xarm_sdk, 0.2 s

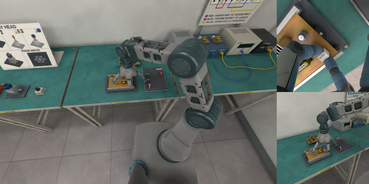R 431 258 54, 0 0 -100, -99 -16 0, 11, tips 0 -15 158, 107 0 151, 0 16 157, -114 0 147. Camera 7 168 649, 50 4 -86, 7 -100 0
arm.set_servo_cartesian([431.2, 257.6, 53.8, 179.9, -0.2, -80.7])
arm.set_gripper_position(59)
arm.move_thumb(0.0, -14.7, 157.5)
arm.move_index(107.4, 0.0, 150.5)
arm.move_middle(0.0, 15.5, 157.2)
arm.move_ring(-114.0, 0.0, 146.7)

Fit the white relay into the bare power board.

arm.set_servo_cartesian([431.3, 257.7, 52.5, 180.0, -0.2, -80.7])
arm.set_gripper_position(0)
arm.move_thumb(0.0, -10.2, 155.3)
arm.move_index(107.0, 0.0, 150.7)
arm.move_middle(0.0, 7.9, 153.5)
arm.move_ring(-114.2, 0.0, 146.3)
